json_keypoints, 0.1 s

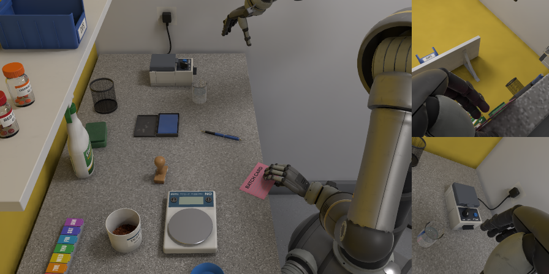R 596 44 273, 0 0 -100, 100 0 0, 81, tips 13 -10 103, 18 89 104, 3 89 105, -11 90 102, -24 88 86. L 292 217 4, 83 20 -53, -51 -12 -85, 24, tips 12 -21 104, 18 -57 105, 4 -57 105, -10 -58 102, -23 -60 92. Camera -151 940 863, 53 -54 -65, -71 -70 0
{"right": {"points": [596.1, 44.2, 392.8, 545.7, 44.1, 272.8, 646.3, 44.2, 272.8], "thumb": [12.5, -10.3, 103.3], "index": [17.7, 89.0, 104.3], "middle": [3.3, 89.5, 105.3], "ring": [-10.5, 89.9, 102.2], "little": [-23.7, 87.8, 85.8]}, "left": {"points": [192.3, 193.7, 67.2, 280.5, 214.8, -14.5, 302.8, 220.2, 22.6], "thumb": [12.5, -21.2, 104.4], "index": [17.7, -57.3, 105.4], "middle": [3.6, -57.5, 105.0], "ring": [-10.4, -58.2, 102.0], "little": [-22.8, -60.0, 91.7]}}

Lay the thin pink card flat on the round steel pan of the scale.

{"right": {"points": [596.1, 44.2, 392.7, 545.7, 44.2, 272.7, 646.3, 44.2, 272.7]}, "left": {"points": [193.2, 194.3, 68.4, 281.7, 215.6, -12.5, 302.9, 220.8, 22.6], "thumb": [12.5, -23.2, 104.4], "index": [17.8, -55.3, 105.4], "middle": [3.6, -56.5, 105.0], "ring": [-10.4, -57.2, 102.0], "little": [-22.7, -59.9, 91.7]}}
